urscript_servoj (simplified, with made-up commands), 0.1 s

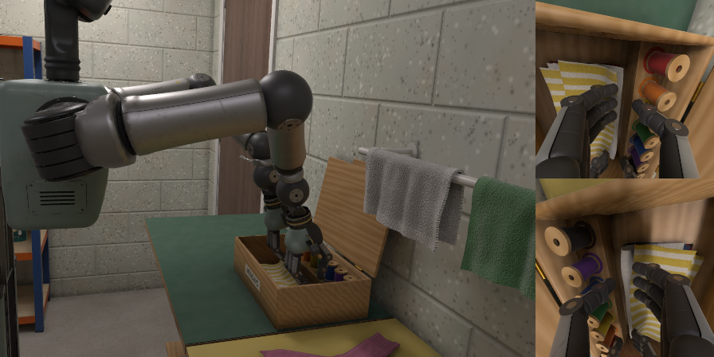R joints 107 14 -125 94 -53 -3 -8, 611 -62 70, 31 3 -95, -95 4 -31, 24, tips 0 -22 145, 23 20 147, 0 20 147, -23 20 147. L joints 107 20 -125 97 -52 -7 -15, 622 93 74, 35 -5 -93, 93 0 36, 20, tips 0 20 145, 23 -18 146, 0 -18 147, -23 -18 147. Torso joints 725. Base. Camera 118 -1019 527, 35 92 -20, 94 -34 6
right: servoj([1.8673, 0.2465, -2.1769, 1.6449, -0.9299, -0.0581, -0.1468])
right: rq_move(206)
right: set_thumb([0.000, -0.022, 0.145])
right: set_index([0.023, 0.020, 0.147])
right: set_middle([0.000, 0.020, 0.147])
right: set_ring([-0.023, 0.020, 0.147])
left: servoj([1.8629, 0.3530, -2.1734, 1.6925, -0.9008, -0.1284, -0.2591])
left: rq_move(214)
left: set_thumb([0.000, 0.020, 0.145])
left: set_index([0.023, -0.018, 0.146])
left: set_middle([0.000, -0.018, 0.147])
left: set_ring([-0.023, -0.018, 0.147])
set_torso([0.725])
set_base([0.000, 0.000, 0.0000])

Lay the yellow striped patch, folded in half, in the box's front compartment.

right: servoj([1.8882, 0.2566, -2.1725, 1.6803, -0.9336, -0.0906, -0.1292])
right: set_thumb([0.000, -0.023, 0.145])
left: servoj([1.8768, 0.3684, -2.1590, 1.7281, -0.9111, -0.1768, -0.2489])
left: set_ring([-0.023, -0.017, 0.147])
